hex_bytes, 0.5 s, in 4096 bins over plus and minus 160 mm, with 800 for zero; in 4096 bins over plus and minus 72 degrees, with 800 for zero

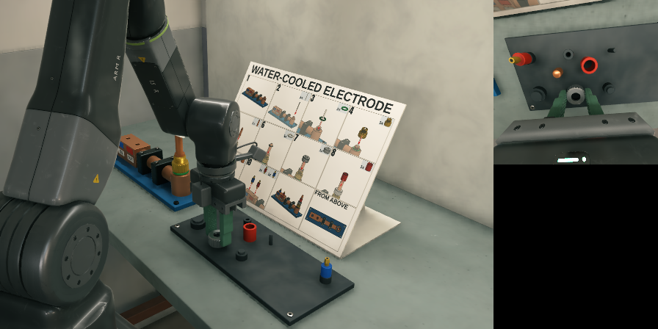R -52 524 817, 0 100 0, 63 0 -78, 35. Base. Camera 555, 0 42 91, 100 0 0

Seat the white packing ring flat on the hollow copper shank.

87A61641C7FD7FC800FFF800800800
